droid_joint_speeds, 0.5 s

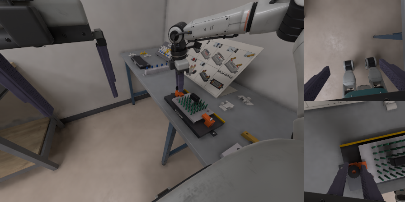R joints -49 138 40 85 -66 84 -42, 493 -375 80, -7 -19 -98, -93 36 0, 31. L joints 111 14 -68 90 -67 115 -94, 371 31 249, 0 0 -100, 0 -100 0, 128. Torso joints 281. Base. Head -26 43. Camera 144 -36 406, 66 -32 -68, -44 -90 0

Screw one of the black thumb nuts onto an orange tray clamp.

[-0.04, 0.07, -0.06, -0.18, 0.19, 0.05, 0.49, 1.00, 0.00, 0.00, 0.00, 0.00, 0.00, 0.00, 0.00, 0.00, 0.000, 0.000, 0.000, 0.000, 0.00, 0.00]
